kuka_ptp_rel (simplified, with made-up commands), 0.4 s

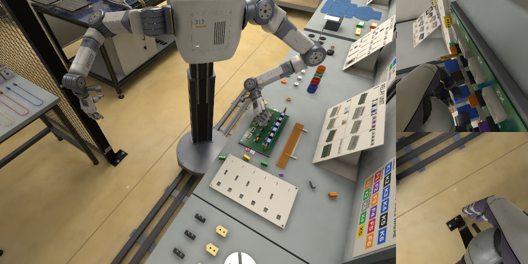R joints 107 134 -129 102 71 -76 -4, 62 -582 102, -66 24 -71, 67 -24 -71, 96, tips 15 -12 123, 21 106 124, 4 106 125, -13 107 122, -28 104 102. L joints 24 58 -110 120 -54 -92 54, 293 297 47, 54 67 -50, -78 63 0, 11, tips 17 -29 107, 17 -65 108, 7 -43 74, -10 -40 66, -21 -39 59. Torso joints 820. Base. Camera 984 -191 910, -62 9 -78, 17 99 -2

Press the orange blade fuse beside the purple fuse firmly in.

L: PTP_REL {A1 -0.28, A2 -0.46, A3 0.19, A4 -0.01, A5 0.35, A6 -0.96, A7 -0.79}
L: GRIP(2.7)
L: SET_index({index_x 0.0, index_y 4.8, index_z 0.1})
